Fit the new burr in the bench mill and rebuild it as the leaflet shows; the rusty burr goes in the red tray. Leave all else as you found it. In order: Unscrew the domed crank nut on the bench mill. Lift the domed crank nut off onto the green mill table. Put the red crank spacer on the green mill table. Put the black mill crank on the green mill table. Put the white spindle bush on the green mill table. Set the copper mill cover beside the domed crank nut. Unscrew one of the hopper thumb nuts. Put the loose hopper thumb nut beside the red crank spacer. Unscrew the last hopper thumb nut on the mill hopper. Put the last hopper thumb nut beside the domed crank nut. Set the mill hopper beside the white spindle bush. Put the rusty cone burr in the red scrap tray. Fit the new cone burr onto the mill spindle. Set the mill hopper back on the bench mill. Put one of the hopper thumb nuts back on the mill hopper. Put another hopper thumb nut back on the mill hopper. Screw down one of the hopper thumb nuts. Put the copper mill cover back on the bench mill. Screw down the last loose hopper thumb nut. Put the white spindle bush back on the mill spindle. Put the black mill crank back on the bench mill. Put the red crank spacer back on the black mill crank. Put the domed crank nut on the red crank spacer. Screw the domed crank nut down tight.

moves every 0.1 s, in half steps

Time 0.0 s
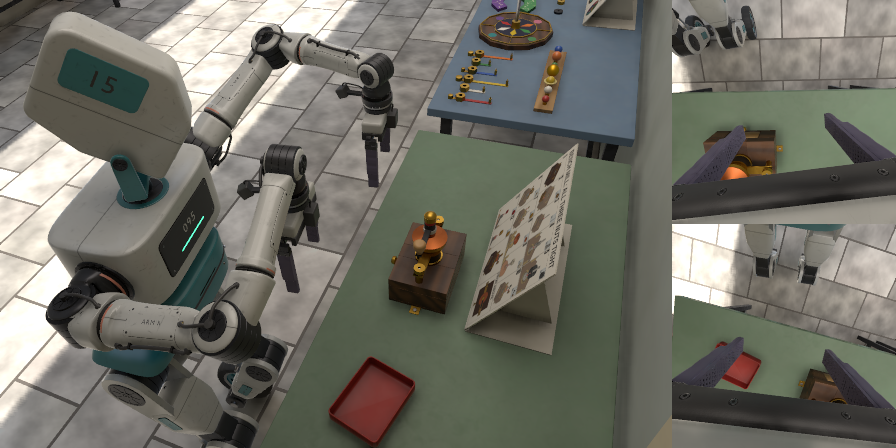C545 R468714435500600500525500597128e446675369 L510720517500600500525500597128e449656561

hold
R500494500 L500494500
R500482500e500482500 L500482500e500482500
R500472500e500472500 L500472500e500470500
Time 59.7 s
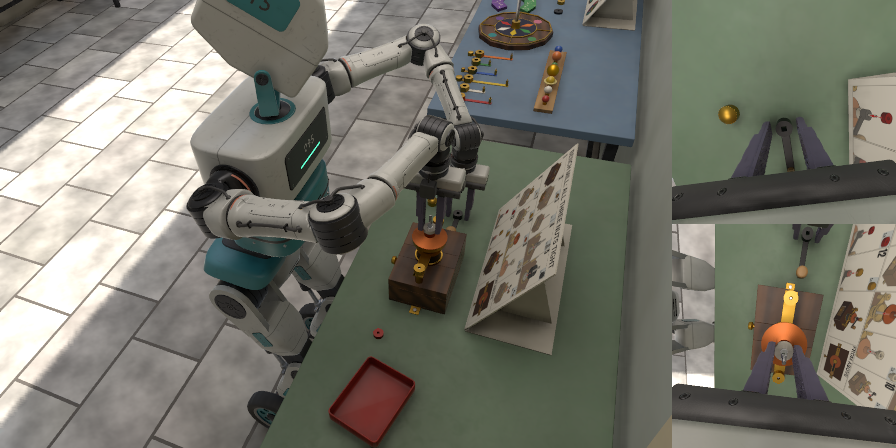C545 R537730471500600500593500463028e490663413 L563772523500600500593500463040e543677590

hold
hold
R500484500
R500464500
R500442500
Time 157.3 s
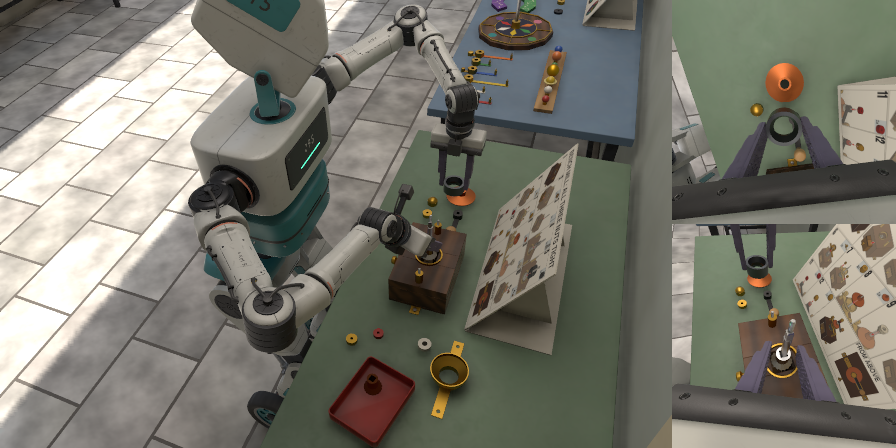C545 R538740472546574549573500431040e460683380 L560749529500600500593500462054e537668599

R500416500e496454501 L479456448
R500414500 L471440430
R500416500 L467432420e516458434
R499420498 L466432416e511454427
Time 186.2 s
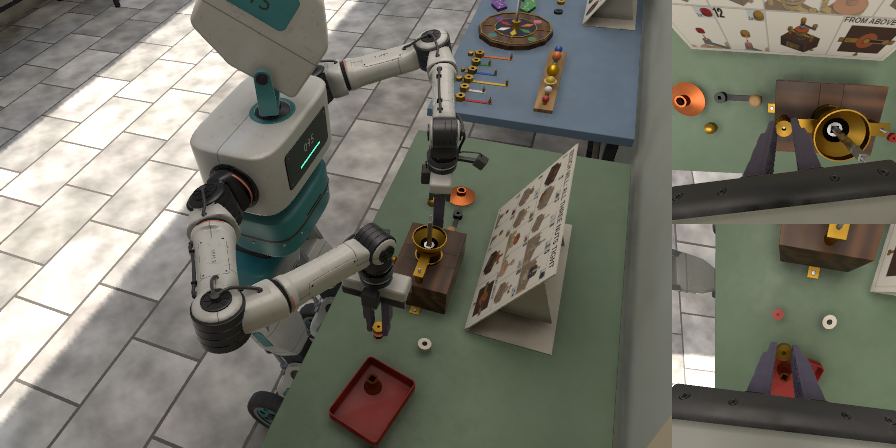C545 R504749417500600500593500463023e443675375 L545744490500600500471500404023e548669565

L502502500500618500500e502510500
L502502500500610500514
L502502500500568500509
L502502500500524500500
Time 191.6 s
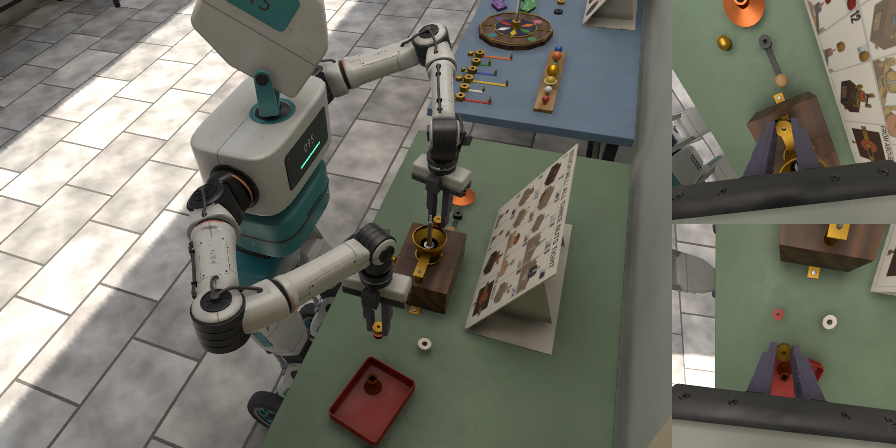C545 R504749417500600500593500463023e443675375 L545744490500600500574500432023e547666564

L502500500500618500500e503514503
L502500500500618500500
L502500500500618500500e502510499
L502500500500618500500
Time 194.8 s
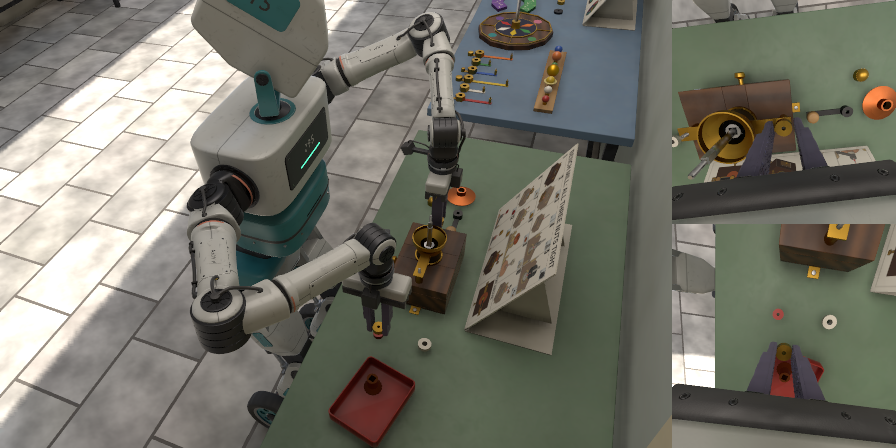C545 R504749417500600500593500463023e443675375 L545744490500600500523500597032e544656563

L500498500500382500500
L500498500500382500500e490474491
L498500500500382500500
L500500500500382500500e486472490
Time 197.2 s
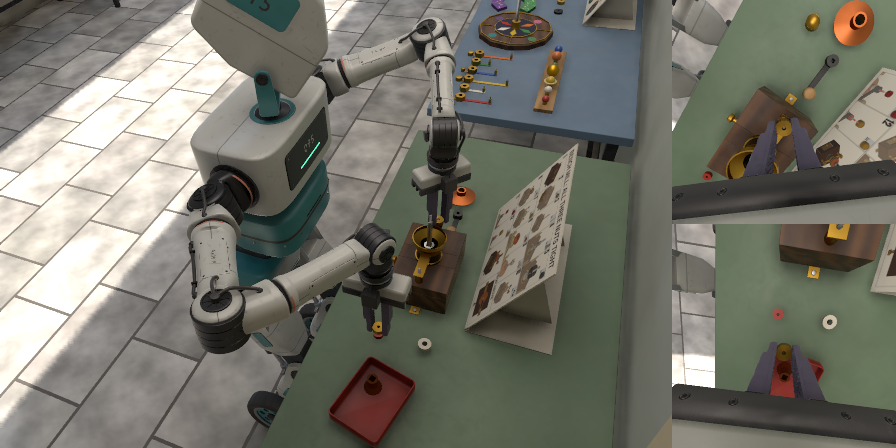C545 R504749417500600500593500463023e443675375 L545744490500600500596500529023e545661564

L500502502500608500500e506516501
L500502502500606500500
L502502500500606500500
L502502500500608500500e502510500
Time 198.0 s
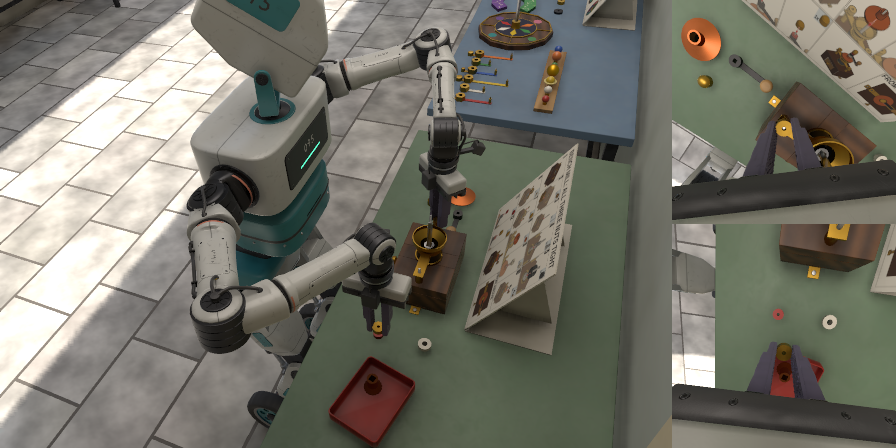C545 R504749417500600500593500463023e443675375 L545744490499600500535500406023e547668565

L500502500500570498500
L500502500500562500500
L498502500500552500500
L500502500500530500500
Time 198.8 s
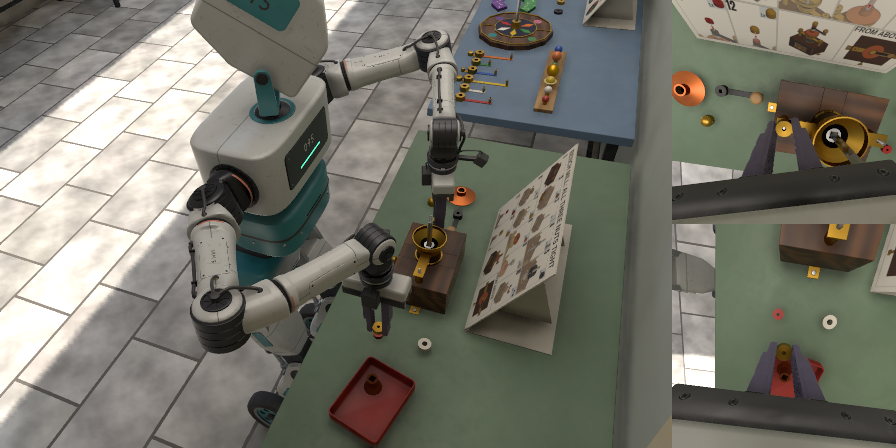C545 R504749417500600500593500463023e443675375 L545744490500600500493500400025e548669565

hold
hold
hold
hold
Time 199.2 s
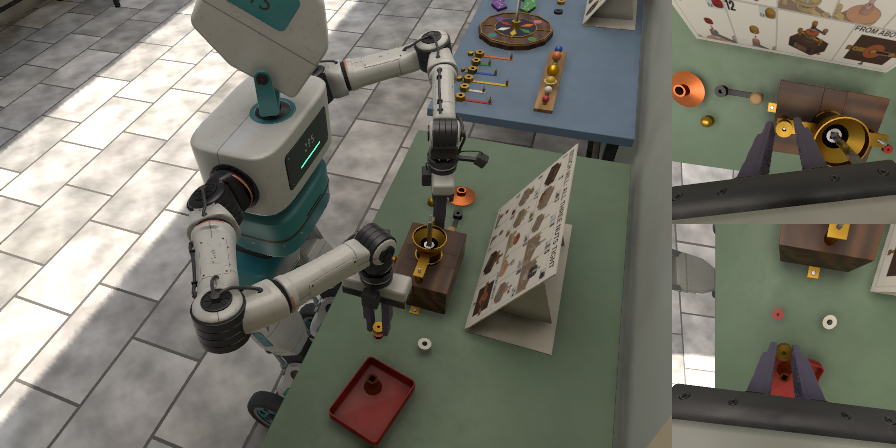C545 R504749417500600500593500463023e443675375 L545744490500600500493500400032e548670565

R501498502500496500500 L500494500
R509492514500476500500 L500474500
R520486527500452500500 L500452502500498500500e493472503
R532480540500430500500 L504440507500496500500e491468510
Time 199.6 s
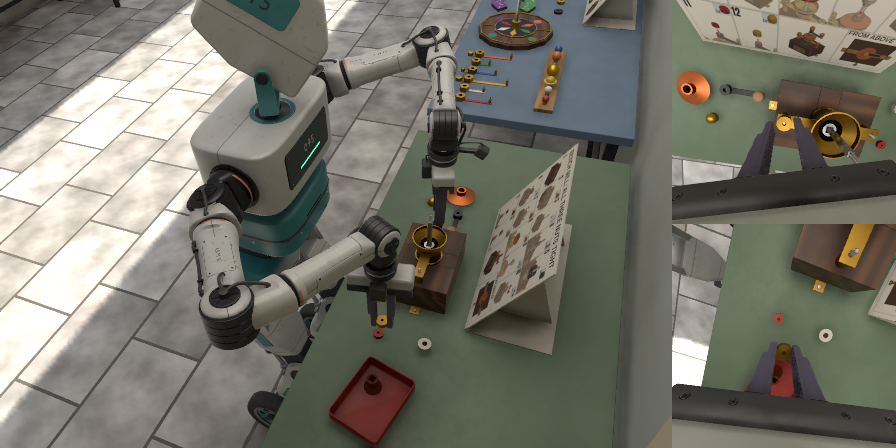C545 R508747421500600500599500487023e446674376 L545737490500600500494500400032e547667565

R538476550500416500500e554482523 L510446519500490500515e491474520
R539474554500412500500e556482525 L520480544500470500500e494494544
R539472554500410498500e555486527 L531516571500450500500e493508566
R539472552502410499500e555488529 L537538587500440502500e488518579
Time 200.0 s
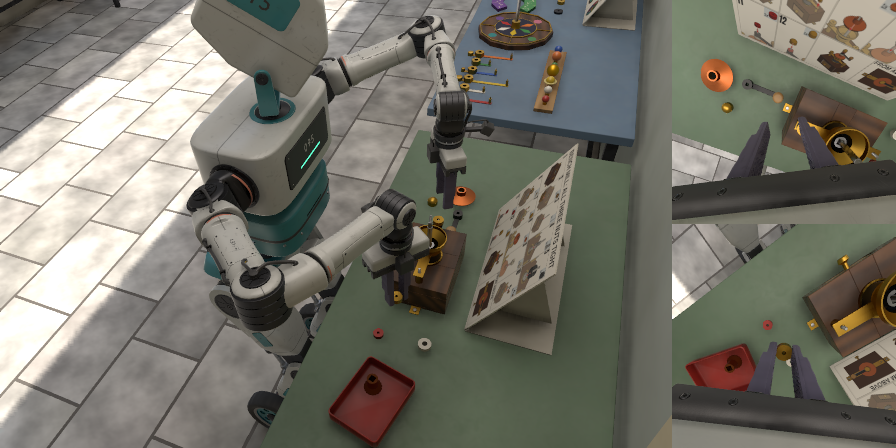C545 R516741433500600500585500553023e459671381 L550735502500600500521500402047e545664575

R539474552500410500500e554490533 L542544592500438502500e485524583
R539474552500410500500e555492536 L542546594502436500500e479526581
R539474552500408500500e552492539 L543546596502436500500e476526576
R537474552500408500500 L542546594502436500500
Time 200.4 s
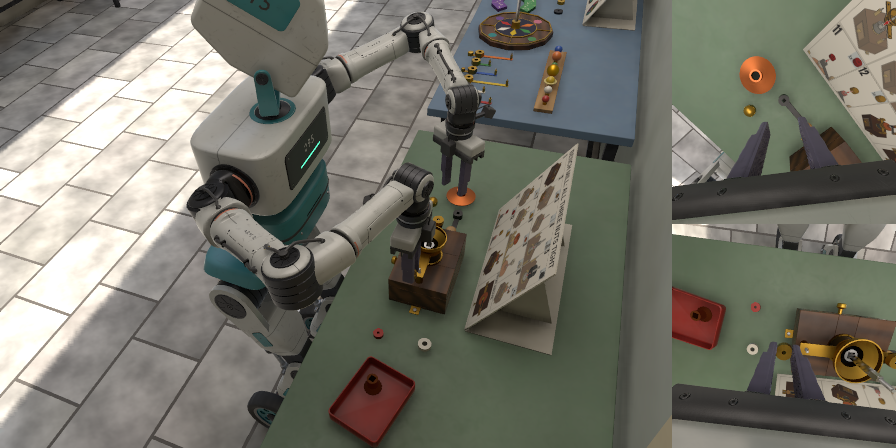C545 R525735444500600500532500595023e471669389 L560745523499600500565500424047e541670593

R537474552500412498500 L542548592500436500500
R531480542500428498500 L541552590500436498500
R524486530500448500500 L536554582502440499500
R513492515500472500500 L524550555502462500500
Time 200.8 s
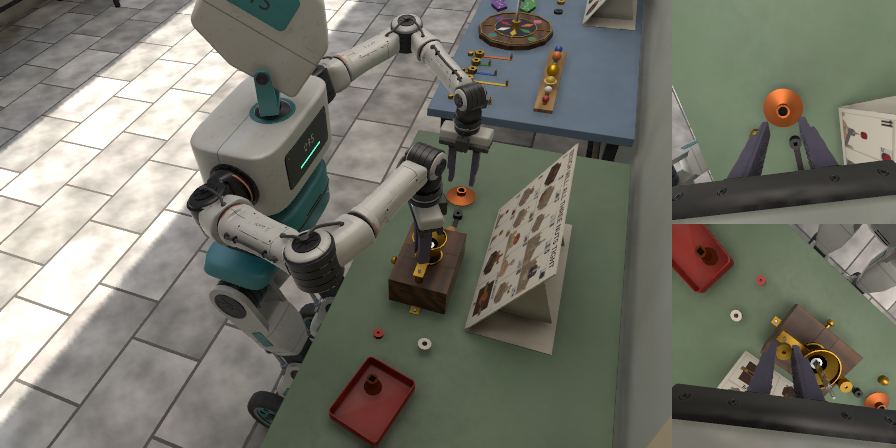C545 R531731453500600500484500599023e480668397 L568757541499600500592500460047e534677606

L511544525
L503526507e500502500
hold
L500500498500500498500
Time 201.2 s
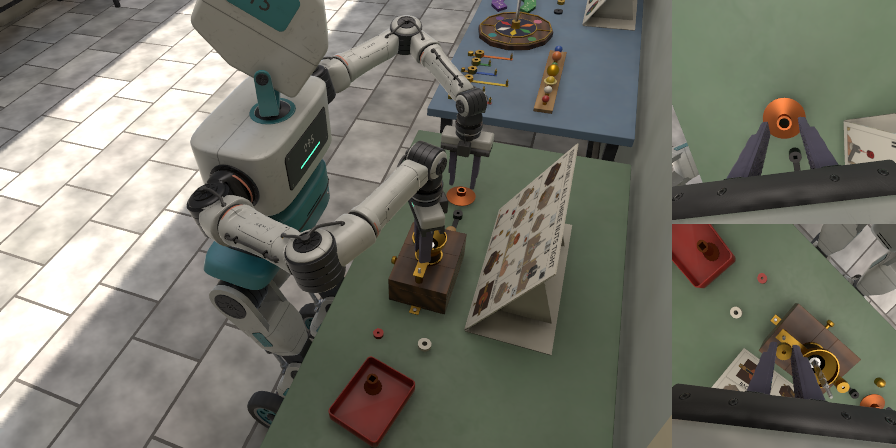C545 R531731453500600500483500598023e480668397 L569761543499600500593501462047e534678607

L500500500
L500500500
R498502500500496500500 L500502500
R496514499500482500500 L500516498
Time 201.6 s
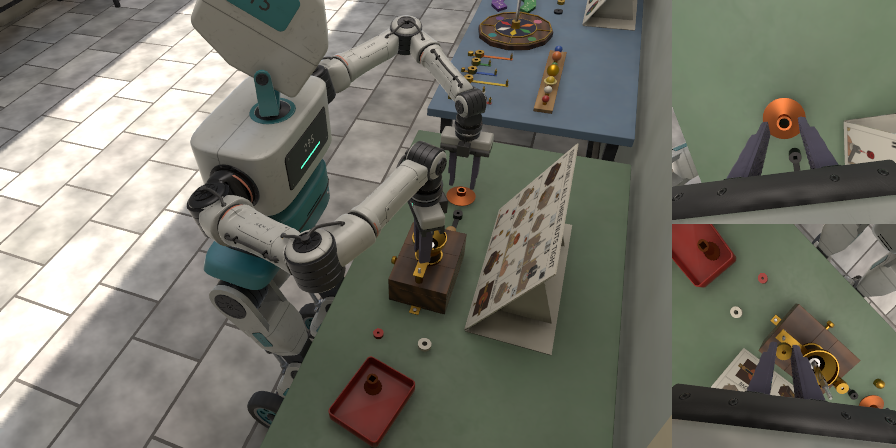C545 R531732453500600500480500598023e480668397 L569762543500600500593500462047e534679607

R496528499500468500500 L500530498
R497532497500464500500 L500532498
R495530497500468500500 L500526500
R496522499500482500500 L500514500
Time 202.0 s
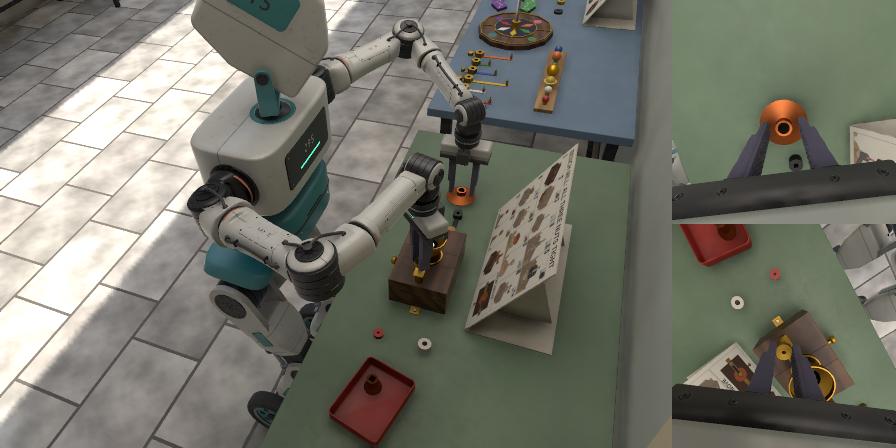C545 R530739452500600500457500590023e480672396 L569768543500600500593500462047e535681606

R498516500e500500500 L500504500
R500514500
R500514500
R500516500
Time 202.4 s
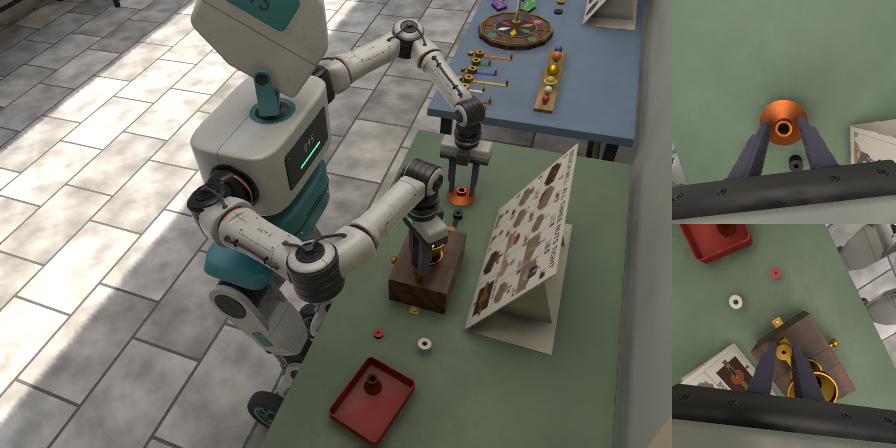C545 R530742452500600500456500590023e480673396 L569768542500600500593500462047e535681606

R500516500 L500500500500500500467
R500510500
hold
hold
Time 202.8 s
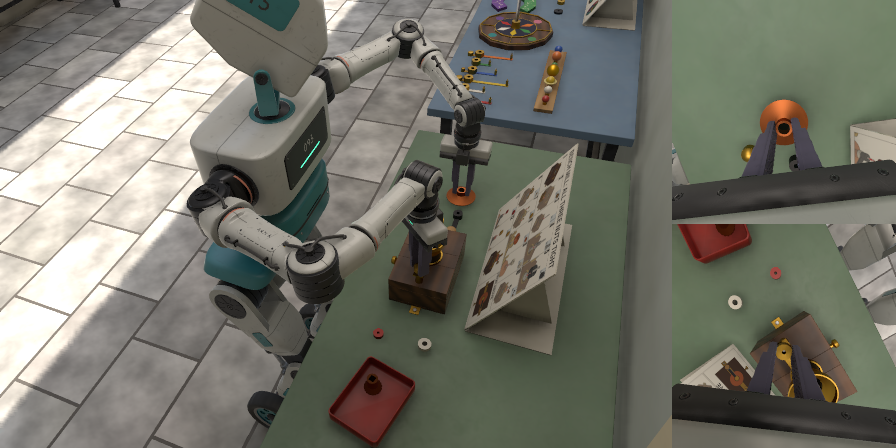C545 R529742452500600500456500590023e480674396 L568768543500600500593500462024e535681606

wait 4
R500504500
R500500500
hold
R500502500
R500506500
R500508500
hold
hold
R500510500500548500500 L500480500
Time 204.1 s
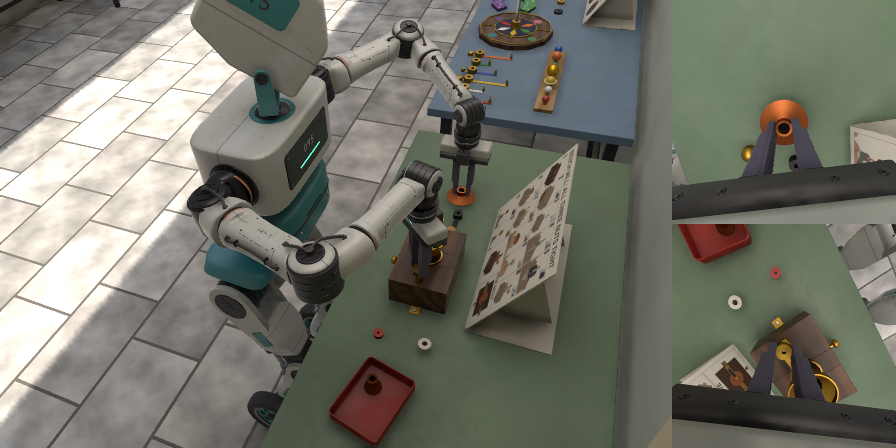C545 R529742452500600500460500592023e480674396 L568768543500600500593500462025e535681606

R500510500500598500500 L500458500
R500510500500618500500 L502434499
R500510500500620500500e500490502 L500424500
R500510500500618500500e498486501 L500434500
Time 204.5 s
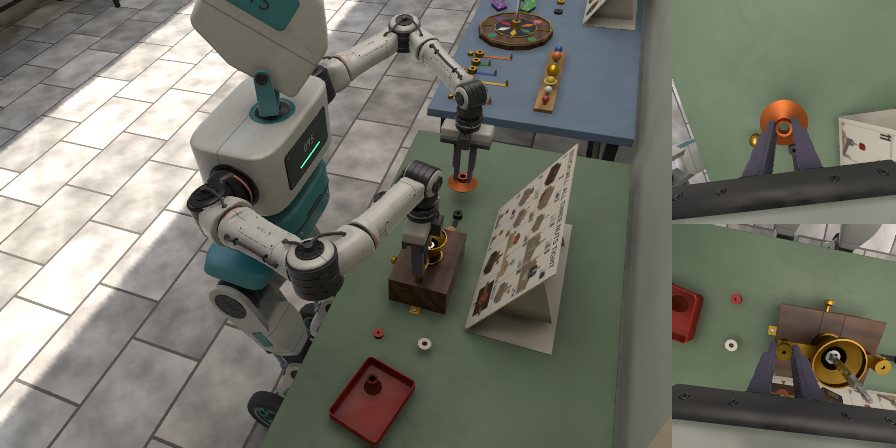C545 R529742452500600500545500589023e480672396 L568754543500600500593500462025e533677608

R500510500500618500500 L500454498e499480498
R498510500500620500500 L502476499
R499510498500620500500
R499510498500618500500
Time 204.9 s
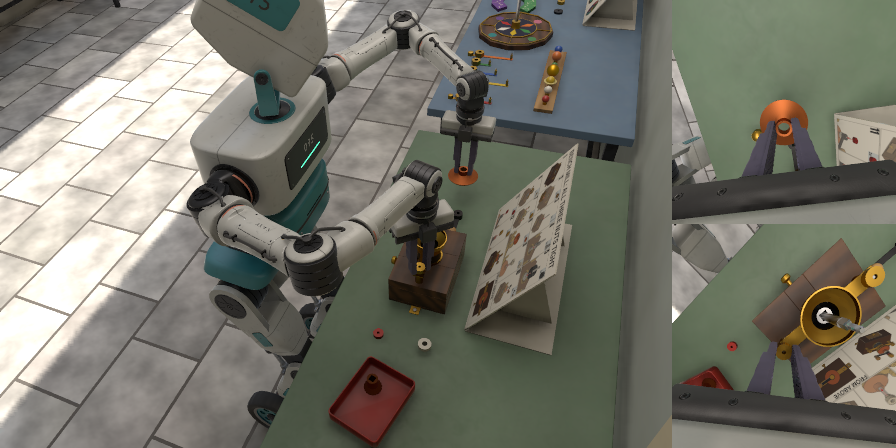C545 R529743452500600500598500521023e479670396 L568749543500600500593500462025e532675608

R499510498500618500500
R498510500500620500500e499488504
R498510500500620500500e497482503
R498510500500620500500
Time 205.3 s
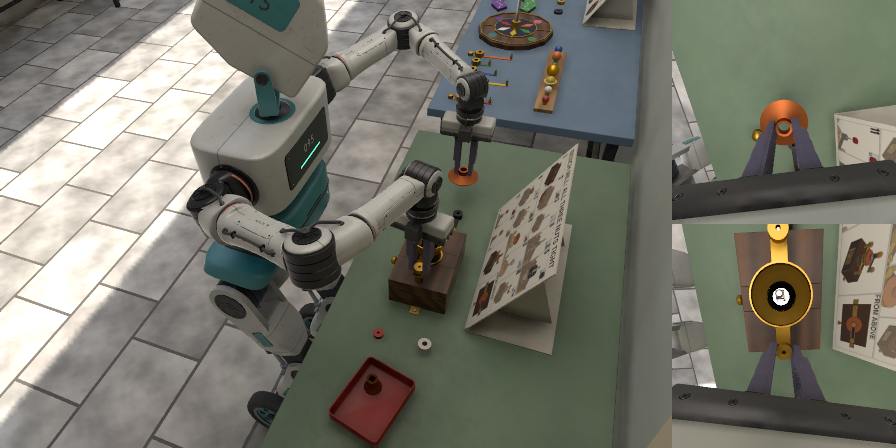C545 R529743452500600500577500437023e479666397 L569749543500600500593500462025e533675608

R498510500500620500500
R498510500500618500500
R498510500500618500500
R498510500500620500500e497484503
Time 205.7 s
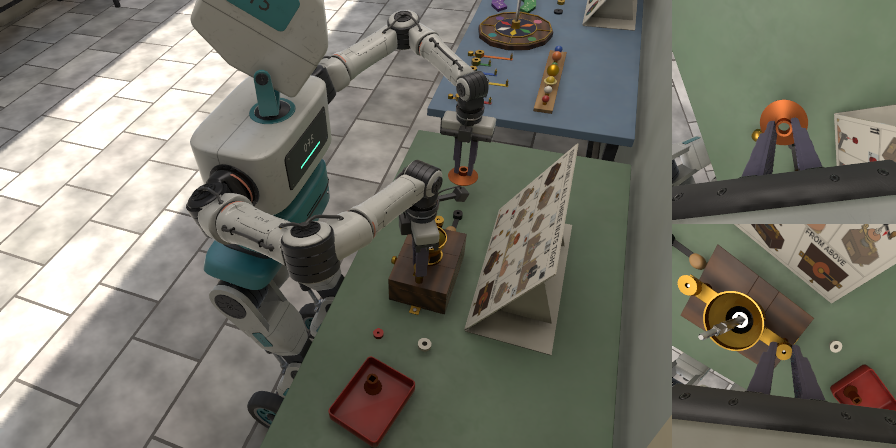C545 R530743452500600500499500400023e479664398 L568749543500600500593500462025e533675608

R498510500500620500500e497480505
R498510500500620500500e497482505
R498510500500618500500e499484506
R498510500502618500500e498482508
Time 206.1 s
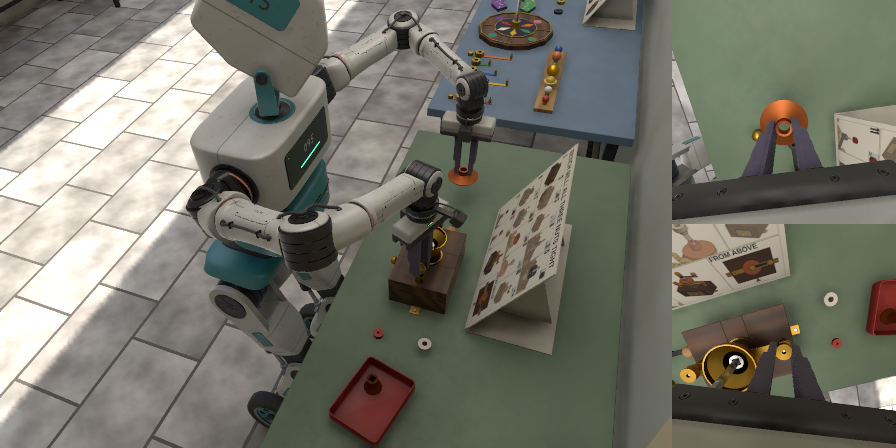C545 R529743452500600500421500438023e478659399 L569749543500600500593500462025e533675608

R498510500502620500500
R498510500500620500500
R498510500500610500514
R498510500500570500509
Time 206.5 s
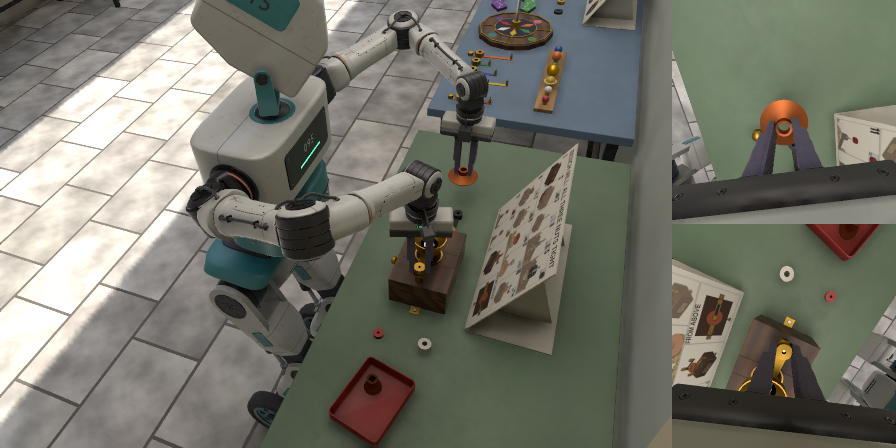C545 R529743452501600500401501516023e477655401 L568749543500600500593500462025e533675608

hold
R500506500500504500500
R500500500
L500498500
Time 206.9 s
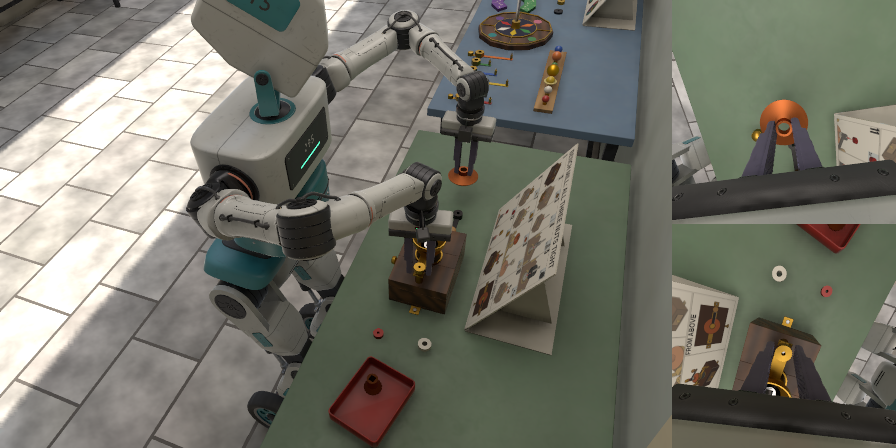C545 R529744452500600500402500520032e478654402 L569749543500600500593500462025e533675608

R500500500500492500500
R500500500500450500500
R500500500500406500500
R500500500500386500500
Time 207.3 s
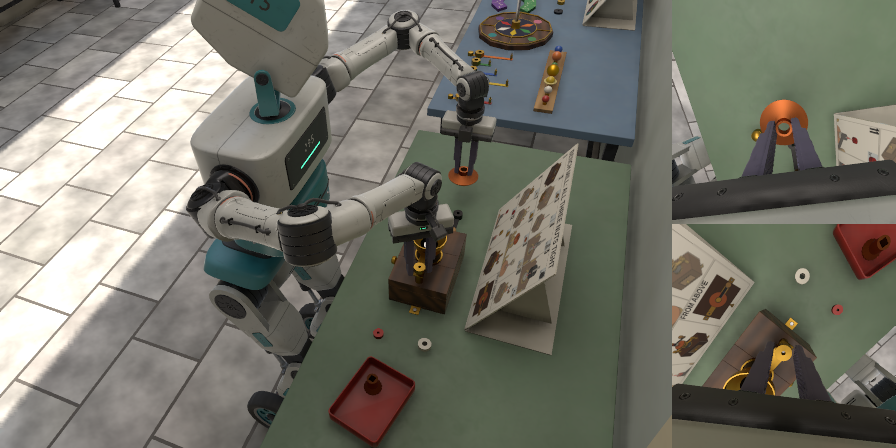C545 R529744452500600500404500473032e478657401 L569749543500600500593500462025e533675608

R500500500500382500500
R500500500500382500500e502518492
R500500498500382500500
R500500500500382500500
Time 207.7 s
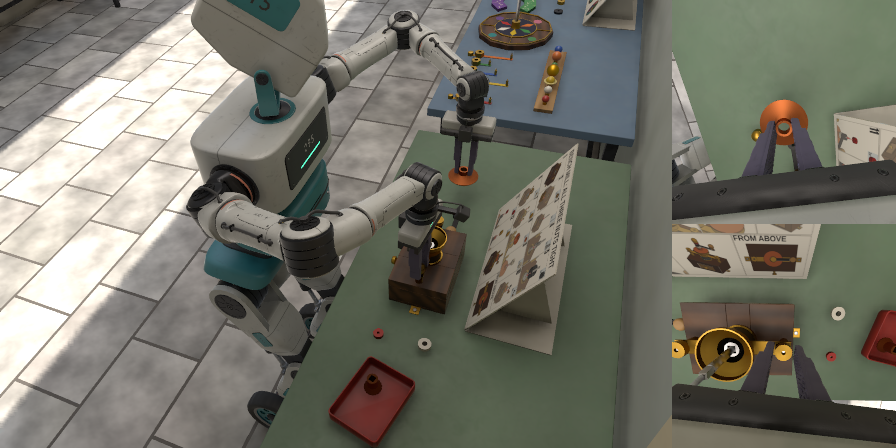C545 R529744452500600500461500408032e478661399 L569749543500600500593500462025e533675608

R500500500500382500500
R500500502500382500500e501512496
R500498500500384500500
R500498500500384500500
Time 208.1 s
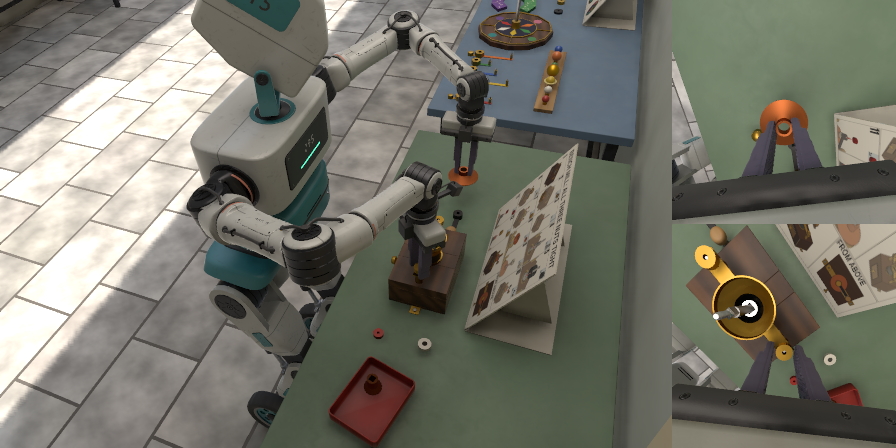C545 R529744452500600500547500412032e479665398 L569749543500600500593500462025e533675608

R500500500500382500500
R500500500500382500500
R500500500500382500500e499508496
R500500500500382500500
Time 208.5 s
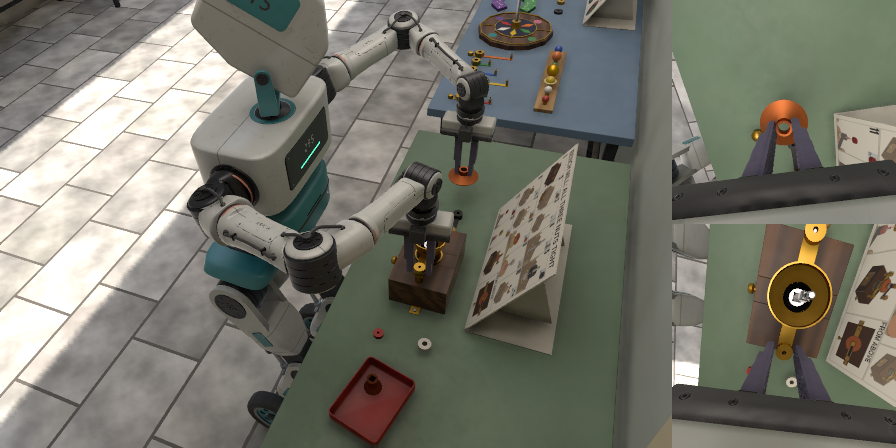C545 R529743452500600500598500482032e479668397 L569749543500600500593500462025e533675608

R500500500500382500500
R500500500500382500500
R500500500500382500500
R500500500500382500500e502508500
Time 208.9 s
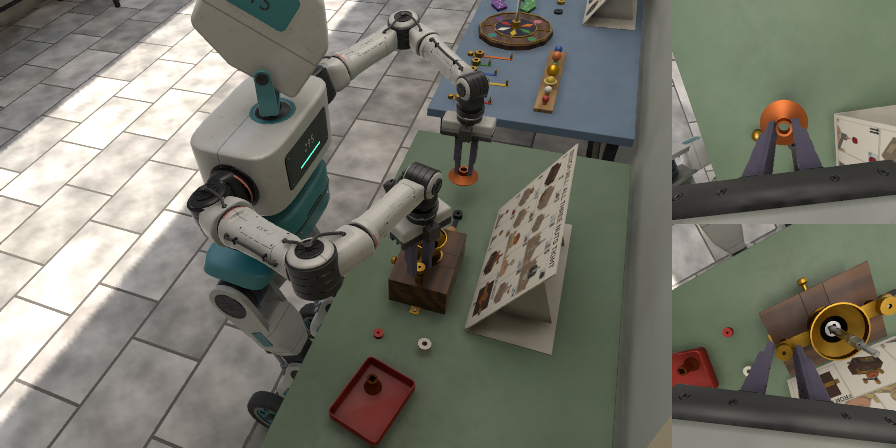C545 R529743452500600501575499566032e479672396 L569749543500600500593500462025e533675608

R500500500498382500500
R500500500498382500500
R498500500500382500500
R498500500500384500500
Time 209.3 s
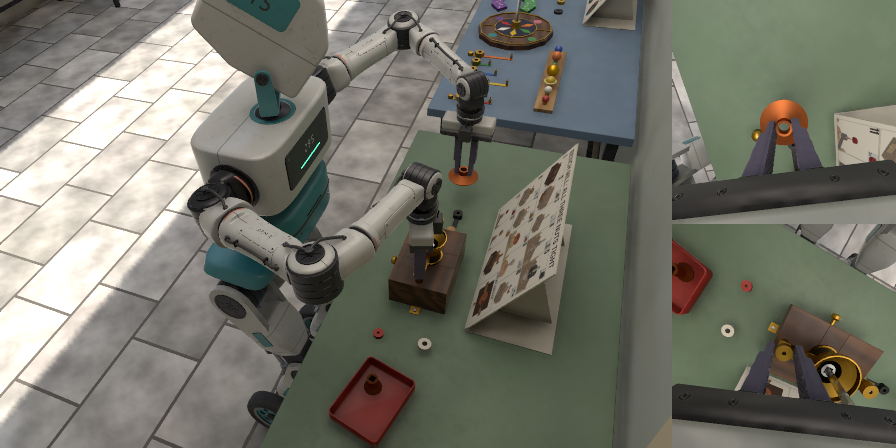C545 R529743452500600500496500600032e479674395 L569749543500600500593500462025e533675608

R500500500500390500481e503502503
R500500500498432500500
R500500500498476500500
hold
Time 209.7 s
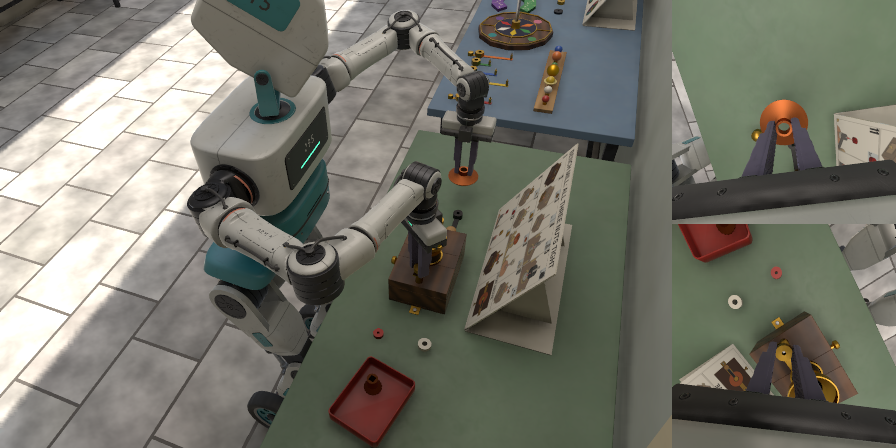C545 R529743452500600500455500589024e480674395 L569749543500600500593500462025e533675608

R500500500500510500500
R500500500500552500500
R500500500500594500500
R500500500500614500500
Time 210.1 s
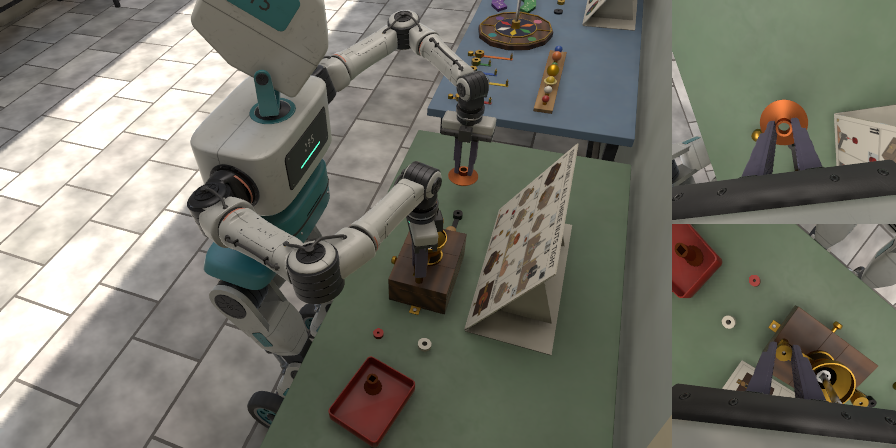C545 R529743452500600500502500600024e480674396 L569749543500600500593500462025e533675608

R500500500502618500500
R500500500502618500500e498486501
R500500498500618500500
R500500498500618500500
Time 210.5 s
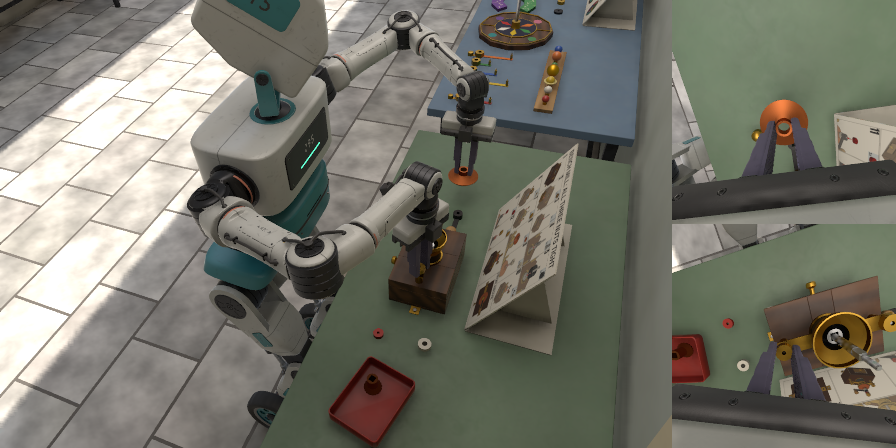C545 R529743452500600500579500561024e479671396 L569749543500600500593500462025e533675608

R498500500500618500500
R498500500500618500500
R498500500500618500500e499482504
R498500500500618500500
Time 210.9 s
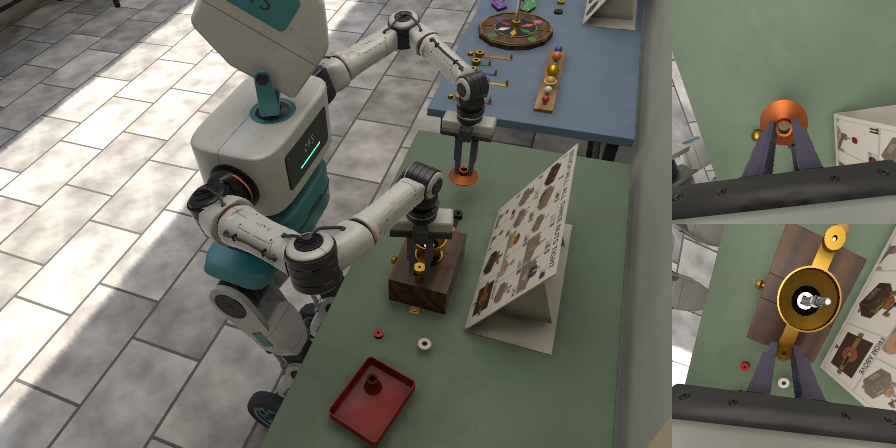C545 R529743452500600500597500476023e479669396 L569749543500600500593500462025e533675608

R498500500500618500500
R498500500500618500500
R498500500500616500500e499482506
R498500500500616500500
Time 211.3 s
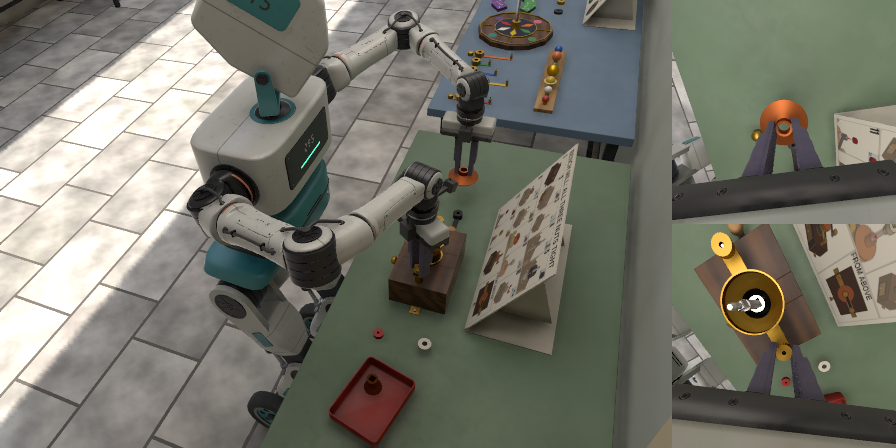C545 R529743452500600500542500409023e479666397 L569749543500600500593500462025e533675608

R498500500500618500500
R498500500500618500500
R498500500500618500500e498480508
R498500500500618500500
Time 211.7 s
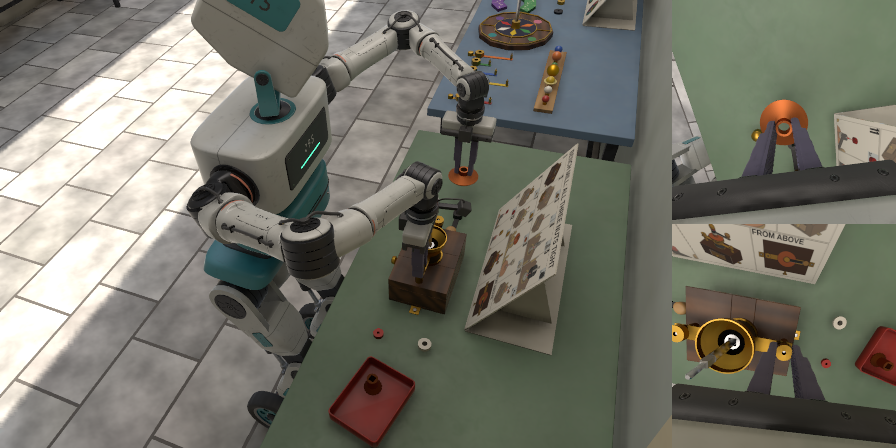C545 R529744452500600500455500410023e479662398 L569749543500600500593500462025e533675608

R498500500500618500500
R498500500500618500500
R498500500500618500500e498476510
R498500500500618500500
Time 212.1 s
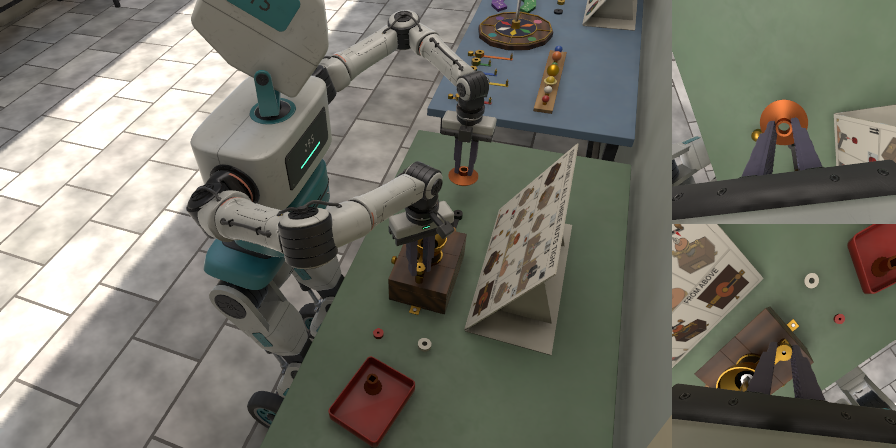C545 R529744452500600500402500479023e478658400 L569749543500600500593500462025e533675608

R498500500500610500514
R498500500500568500509
R498500500500524500500
hold
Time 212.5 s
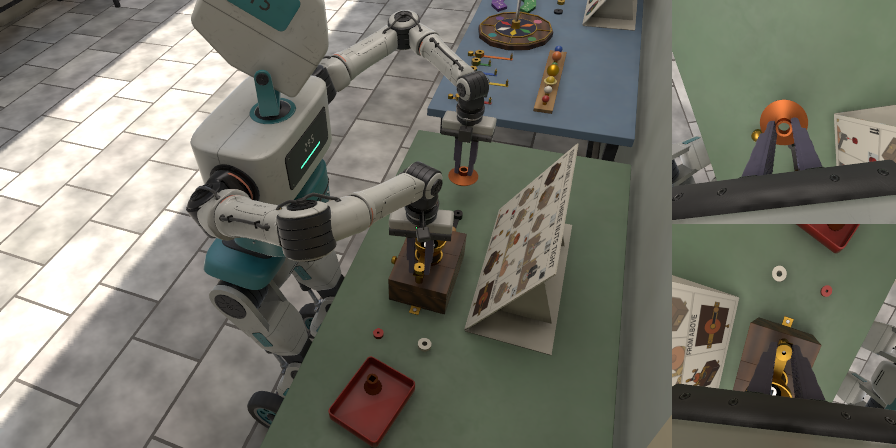C545 R529744452500600500402500521034e478655402 L569749543500600500593500462025e533675608

hold
hold
R502500500
hold
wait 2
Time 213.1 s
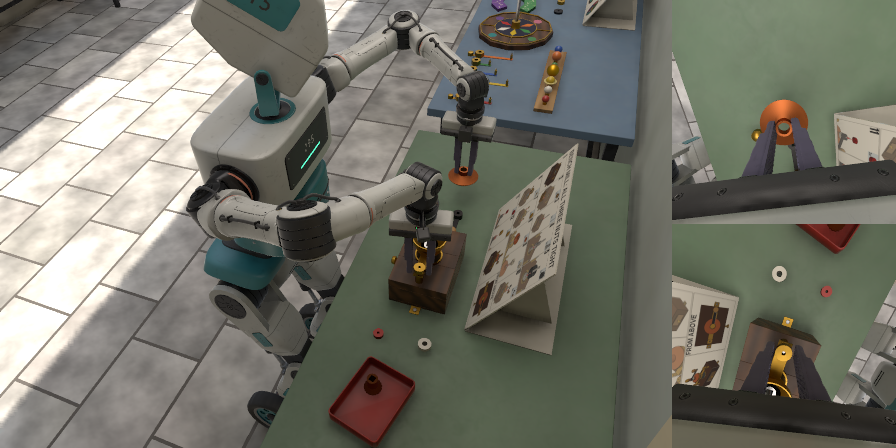C545 R529744452500600500402500521032e478655401 L569749543500600500593500462025e533675608

R500500500500450500500
R500500500500400500500
R500500500500384500500e502518492
R500500500500382500500
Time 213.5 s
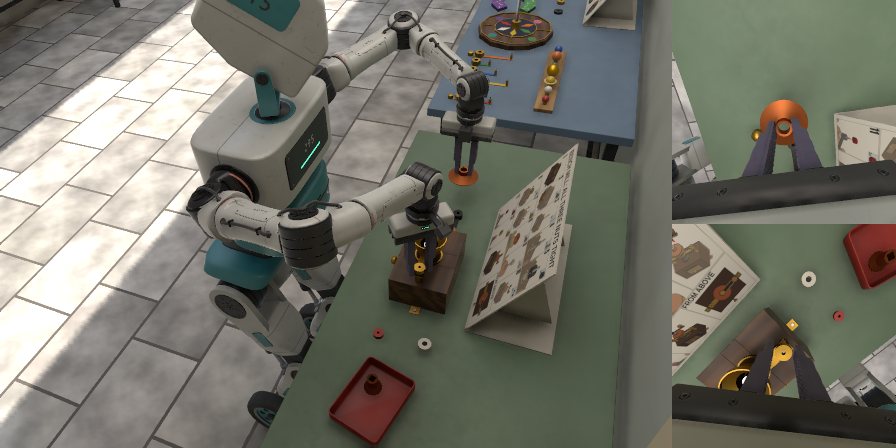C545 R529744452500600500407500462032e478658400 L569749543500600500593500462025e533675608

R498500500500382500500
R500500500500382500500
R500500500500382500500
R500500500500382500500e501514494
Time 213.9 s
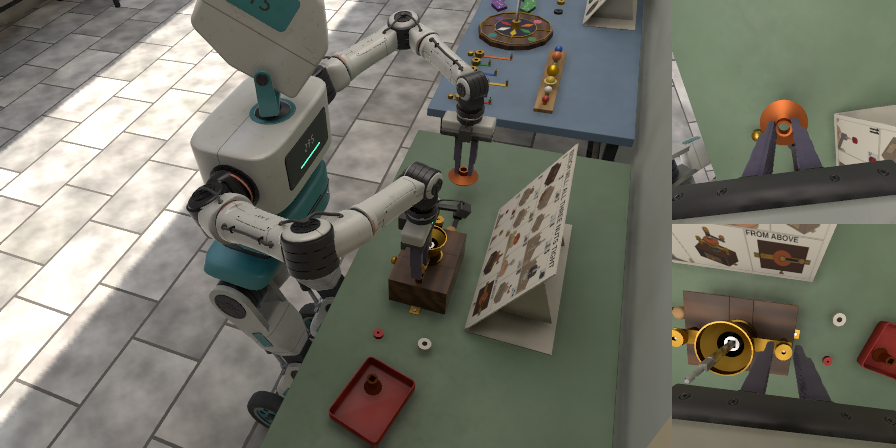C545 R529744452500600500472500404032e479663398 L569749543500600500593500462025e533675608

R498500500500382500500
R500498500500384500500
R500500500500384500500
R500500500500382500500e501514496
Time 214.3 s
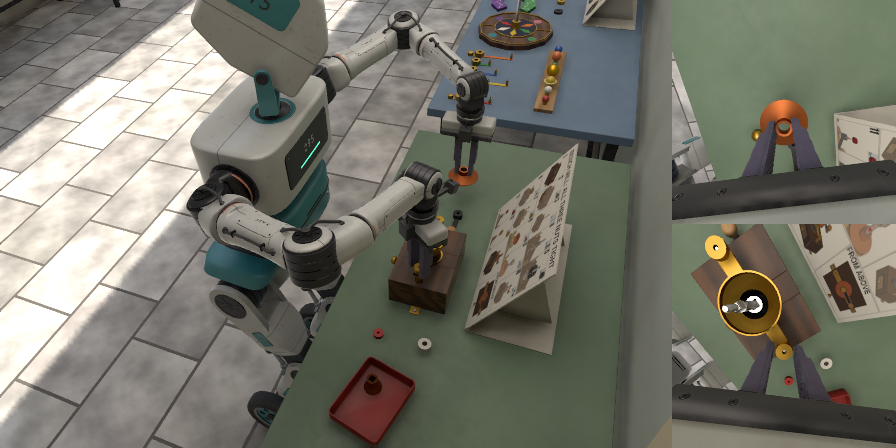C545 R529743452500600500557500418032e479666397 L569749543500600500593500462025e533675608

R500500500500382500500
R500500500500382500500
R500500500500382500500e500508498
R500500500500382500500
